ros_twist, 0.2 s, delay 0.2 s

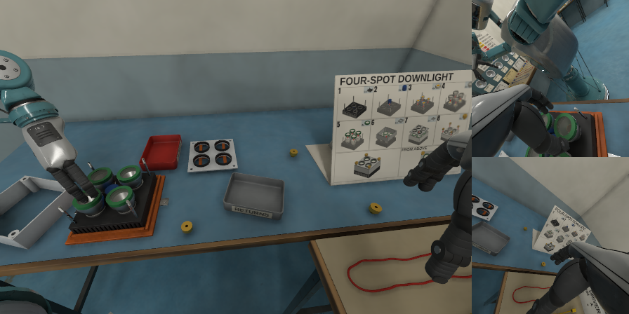R 399 -93 250, 0 0 -100, 100 0 0, 96, tips 15 -12 123, 21 106 124, 4 106 125. L 284 451 125, 0 0 -100, 23 97 0, 63, tips 15 -8 124, 21 -86 126, 4 -86 125. Base. Camera 201 39 438, 67 35 -66, 46 -89 0

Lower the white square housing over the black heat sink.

right_twist: {linear: {x: 0.000, y: 0.000, z: 0.000}, angular: {x: 0.00, y: 0.00, z: 0.00}}
right_gripper: {position: 0.096}
right_thumb: {thumb_x: 0.000, thumb_y: 0.000, thumb_z: 0.000}
right_index: {index_x: 0.000, index_y: 0.000, index_z: 0.000}
right_middle: {middle_x: 0.000, middle_y: 0.000, middle_z: 0.000}
left_twist: {linear: {x: 0.000, y: 0.000, z: 0.000}, angular: {x: 0.00, y: 0.00, z: 0.00}}
left_gripper: {position: 0.079}
left_thumb: {thumb_x: -0.001, thumb_y: 0.059, thumb_z: 0.000}
left_index: {index_x: 0.000, index_y: -0.069, index_z: -0.015}
left_middle: {middle_x: 0.000, middle_y: -0.039, middle_z: -0.005}
cmd_vel: {linear: {x: 0.000, y: 0.000}, angular: {z: 0.00}}
